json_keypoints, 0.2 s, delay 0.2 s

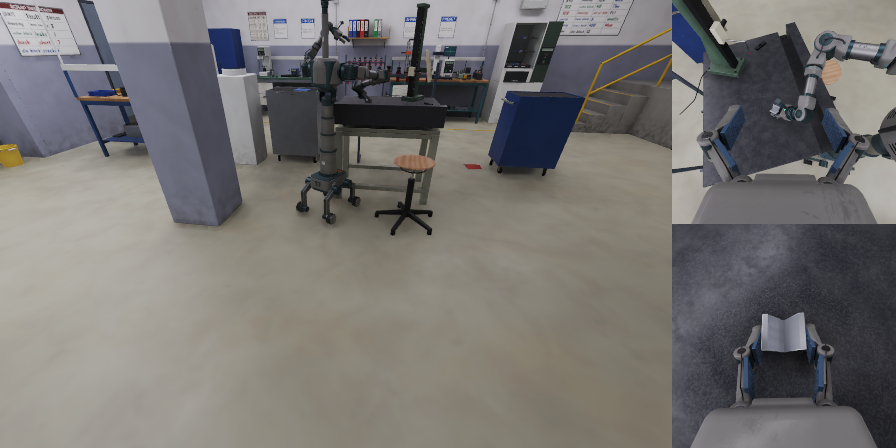R 557 -76 1007, 75 -21 -62, -27 -96 0, 49. L 425 96 1492, 23 -80 -56, -97 -20 -12, 96. Base. Camera -2042 -1620 1459, 68 51 -54, 60 -80 0
{"right": {"points": [467.0, -50.4, 1082.1, 566.6, -42.4, 1007.2, 547.8, -109.2, 1007.2]}, "left": {"points": [397.0, 191.6, 1558.6, 368.4, 84.4, 1484.7, 481.2, 107.3, 1498.8]}, "base": [0.0, 0.0, 0.000]}

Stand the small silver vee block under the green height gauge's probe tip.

{"right": {"points": [467.6, -51.8, 1093.4, 566.1, -48.4, 1018.6, 549.9, -105.9, 1018.6]}, "left": {"points": [397.0, 191.2, 1558.7, 368.5, 84.1, 1484.7, 481.3, 107.0, 1498.9]}}
